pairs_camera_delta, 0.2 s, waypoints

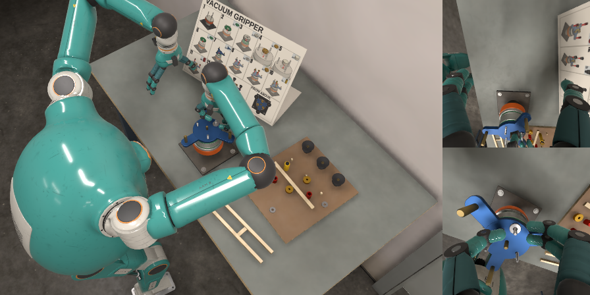R -16 -79 1385, 1 52 86, 91 36 -23, 30, tips 0 -24 130, 12 23 131, -12 23 131. L -163 -229 1439, 0 51 86, 82 -49 30, 126, tips 0 84 140, 12 -83 141, -12 -83 141. Base. Camera 1284, 0 -51 -86

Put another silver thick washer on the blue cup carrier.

R: position x=+0 y=-6 z=-10 grip=+2 thumb thumb_x=+0 thumb_y=-2 thumb_z=+0 index index_x=+0 index_y=+2 index_z=+0 middle middle_x=+0 middle_y=+2 middle_z=+0 | L: position x=+0 y=+0 z=+0 thumb thumb_x=+0 thumb_y=+1 thumb_z=+0 index index_x=+0 index_y=+1 index_z=+0 middle middle_x=+0 middle_y=+0 middle_z=+0 | base forward=+0 left=+0 turn_left=+0.0
